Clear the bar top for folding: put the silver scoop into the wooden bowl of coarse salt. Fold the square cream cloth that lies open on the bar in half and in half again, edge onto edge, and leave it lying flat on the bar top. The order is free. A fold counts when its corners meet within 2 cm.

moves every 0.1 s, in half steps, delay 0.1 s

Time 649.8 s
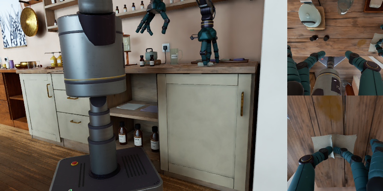C512 R613525611500600499557501582000t500476731i537638726m500504732r463637726e550372546 L530463668500600500586500449080t500555732i537336706m500447735r463336707e463301617

R499480496t500523490i500496502m500470482r500496502
Rt500510496i500512493m500492493r500512493
Rt500495500i500521486m500518501r500525484
Rt500489502i500525482m500528503r500529479
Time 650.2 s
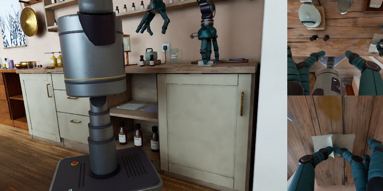C512 R613522611500600500557500582000t500477730i537640724m500505731r463640724e550370545 L530463668500600500586500449080t500555732i537336706m500447735r463336707e463301617

R498498498t500486503i500519485m500529504r500519485
Rt500492502m500515502
R498496498i500505496m500504500
Rm500499500
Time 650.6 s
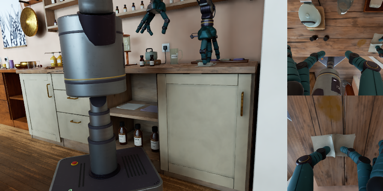C512 R613523611500600500557500582039t500466732i537662708m500533735r463663707e550370545 L530463668500600500586500449080t500555732i537336706m500447735r463336707e463301617

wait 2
R494498493
R491498488
R493504489
R499506494
